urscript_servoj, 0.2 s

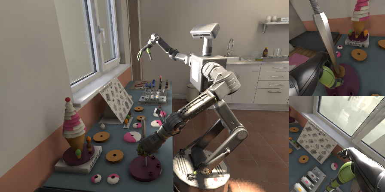R joints 93 69 -53 98 90 -91 27, 472 -343 416, -1 18 -98, 100 10 1, 96, tips 15 -12 123, 21 106 124, 4 106 125, -13 107 122, -28 104 102. L joints -59 101 26 71 135 -20 4, 494 594 110, 23 -37 -90, -84 -55 1, 27, tips 15 -17 124, 15 -73 125, 6 -45 62, -10 -43 56, -22 -42 51. Torso joints 420. Base. Camera 475 1270 648, 1 -94 -35, -100 0 -4
servoj([1.6236, 1.1984, -0.9225, 1.7087, 1.5644, -1.5926, 0.4764]) # right
rq_move(0) # right
set_thumb([0.015, -0.012, 0.123]) # right
set_index([0.021, 0.106, 0.124]) # right
set_middle([0.004, 0.106, 0.125]) # right
set_ring([-0.013, 0.107, 0.122]) # right
set_little([-0.028, 0.104, 0.102]) # right
servoj([-1.0286, 1.7641, 0.4526, 1.2385, 2.3548, -0.3475, 0.0752]) # left
rq_move(184) # left
set_thumb([0.015, -0.017, 0.124]) # left
set_index([0.015, -0.073, 0.125]) # left
set_middle([0.006, -0.045, 0.062]) # left
set_ring([-0.010, -0.043, 0.056]) # left
set_little([-0.022, -0.042, 0.051]) # left
set_torso([0.420])
set_base([0.000, 0.000, 0.0000])

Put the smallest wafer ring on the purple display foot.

servoj([-1.1568, 1.7784, 0.5285, 1.2199, 2.4496, -0.3053, -0.0063]) # left
rq_move(224) # left
set_thumb([0.017, -0.032, 0.122]) # left
set_index([0.017, -0.059, 0.123]) # left
set_base([0.000, 0.000, -0.0002])
